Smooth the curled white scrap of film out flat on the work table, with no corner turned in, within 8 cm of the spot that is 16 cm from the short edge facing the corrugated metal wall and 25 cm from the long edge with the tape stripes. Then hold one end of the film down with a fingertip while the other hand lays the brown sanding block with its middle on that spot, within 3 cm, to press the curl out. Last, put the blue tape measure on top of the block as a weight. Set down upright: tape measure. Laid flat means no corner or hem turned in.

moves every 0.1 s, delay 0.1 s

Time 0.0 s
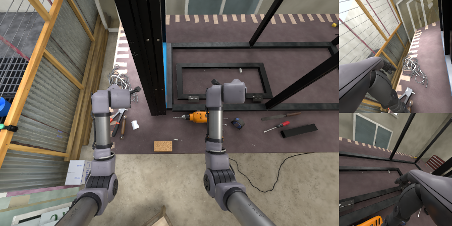C569 R566663339493599511572498569096t515488623i526605624m505606625r484606622l460602603e539643242 L436672338500600506568505427096t515512623i526395624m505394625r484394622l460398603e437646237

hold
R501500493
R502500482
R504500467
R506501456
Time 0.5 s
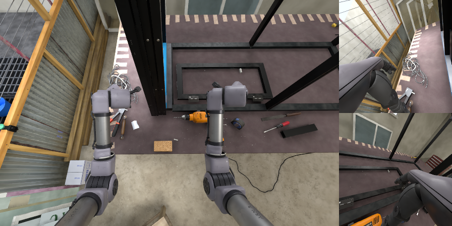C569 R567663333493599511572497569096t515488623i526605624m505606625r484606622l460602603e539646236 L436672338500600506568504427096t515512623i526395624m505394625r484394622l460398603e437646237

R506501452
R506501452
R505500460
R504500470
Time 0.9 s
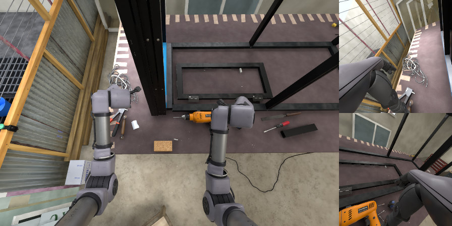C569 R569663314493599511572497569096t515488623i526605624m505606625r484606622l460602603e538650220 L436672338500600506568504427096t515512623i526395624m505394625r484394622l460398603e437646238

R502500483
R501500493
hold
hold
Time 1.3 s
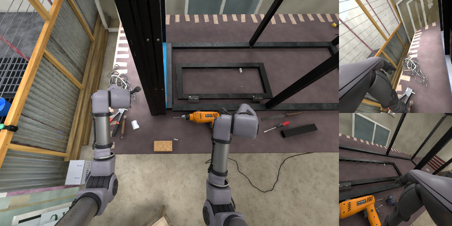C569 R570663309493599511572498569096t515488623i526605624m505606625r484606622l460602603e538650216 L436672338500600506568504427096t515512623i526395624m505394625r484394622l460398603e437646237

R501499500 L500501499
R506499499502501498500 L499505494501497499500t500497501i500503501m500504500r500504500l501503501
R512497499504503495500 L499509489501493498500t500496501i500505501m500505500r500505500l501503502
R520495498507505491500 L498515481502488497500t500495501m500505500r500505500
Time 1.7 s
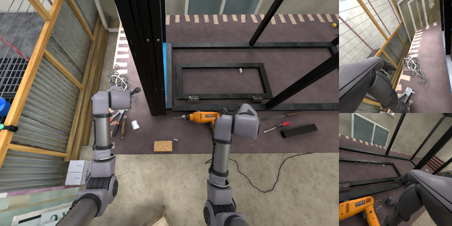C569 R571662309495599512573495568096t515488623i526605624m505606625r484606622l460602603e539650215 L436673336501600507570504429096t515511623i526396625m505396625r484396622l461400604e437646236

R526491498509506489500 L497518476503485496500t500496501i500504500m500505500r500505500
R528489498511506487500 L496520471504484496500t500495501i500502500m500501500l501502501
R527486498511505486500 L496519470504483496500t500487502i500506501m500503500r500502500l501503501
R524484498512503486500 L495517471504483497500t500499500i500501500m500501500l500501500
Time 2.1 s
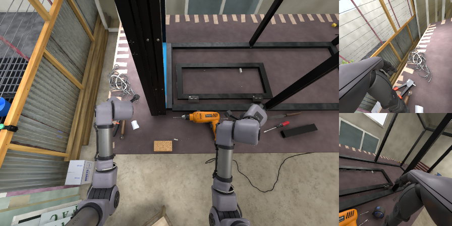C569 R582658309512596525576475560096t515488623i526605624m505606625r484606622l460602603e543651210 L435680326504599512584503445089t515505625i525401626m505400625r485402622l461402605e438649228

R522482498513502485500 L495516470504483497500t500494501i500504501m500503500l500501500
R518481498512500485500 L495516469505483497500t500506498i500498499m500501500
R514481499512498486500 L494514469505483498500t500504499m500499500
R509480500512496486500 L493512469505483498500m500499500
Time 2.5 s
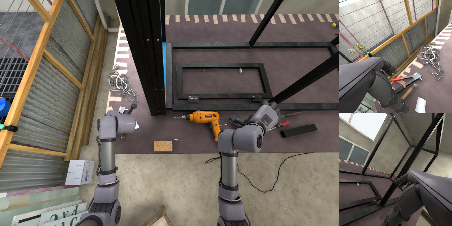C569 R592649309534584542567447552096t515488623i526605624m505606625r484606622l460602603e551652201 L432687312505598522596502471085t515503625i525403626m505402625r485402622l462404606e441652213

R505480500512494486500 L493511468505483498500
R499481500511492486500 L492511467506483499500
R495483500509490487500 L492509467506483500500
R491486500508488488500 L492507467506484500500
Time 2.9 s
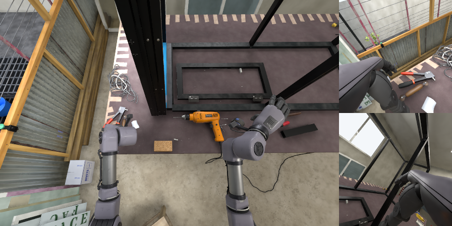C569 R593641309544569557550428549096t515488623i526605624m505606625r484606622l460602603e557651193 L429691300500595530600501495088t515505624i525402625m505402625r485402622l462404606e443652201

R487487500508486488500 L491506467507483500500
R482491499506485489500 L492505468507484500500
R479495499504485490500 L493503471506486500500
R476499498503484490500 L493501477505489500500
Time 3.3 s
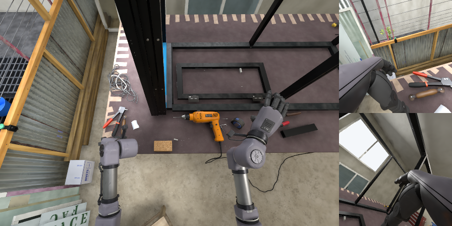C569 R586636310541557571527418550096t515488623i526605624m505606625r484606622l460602603e564648185 L425693287493592539599500517088t515505624i525402625m505402625r485402622l462404606e444650190

R474502496501483491500 L495501484503492501500
R473506494499482492500 L498501492
R472509494498482493500
R472514492496482494500 L499500500500500500500
